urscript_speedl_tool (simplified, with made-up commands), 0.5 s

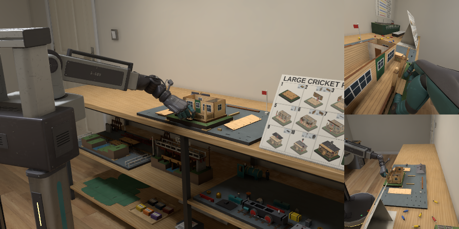R 50 509 1726, 38 88 27, 67 -6 -74, 26, tips 16 16 107, 16 79 106, 7 36 86, -9 31 77, -18 32 69. Base. Camera 550, -1 27 96, 100 5 0

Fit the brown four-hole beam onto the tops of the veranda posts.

speedl(in_tool([0.064, 0.007, -0.122, 0.00, 0.00, 0.00]), a=5)
rq_move(182)
set_thumb([0.000, 0.000, 0.000])
set_index([0.000, 0.000, 0.000])
set_middle([-0.002, 0.002, 0.002])
set_ring([0.000, 0.000, 0.002])
set_little([0.000, 0.000, 0.000])
set_base([0.000, 0.000, 0.000])
